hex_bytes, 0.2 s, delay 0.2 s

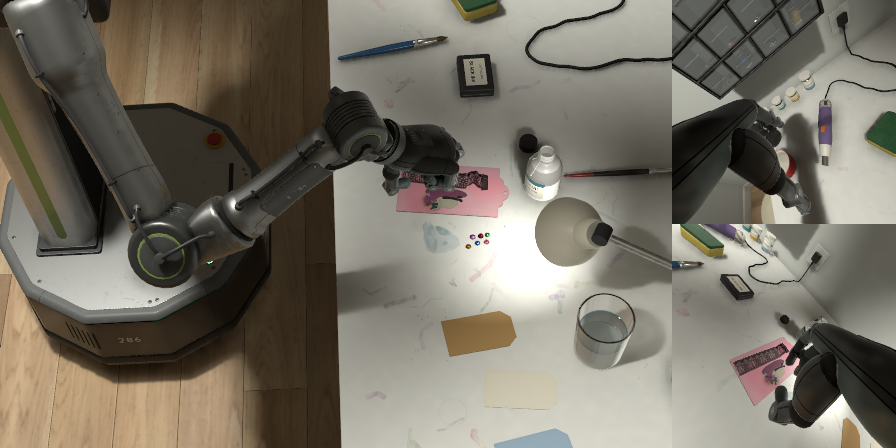R 47 1425 1027, -1 100 -1, 92 1 39, 22, tips 20 28 128, 20 84 130, 8 52 88, -12 48 78, -26 47 70. L 148 1284 1684, 0 100 0, -100 0 -3, 114, tips 18 13 147, 25 -124 148, 5 -125 149, -15 -125 145, -33 -123 122. Camera 1488, -5 83 56, 100 6 0

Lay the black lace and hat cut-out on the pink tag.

8077F47E3800800800CD8800800800800800800800800800800800800800800800800800800800800800000800800800800800800800800800800800800800800800
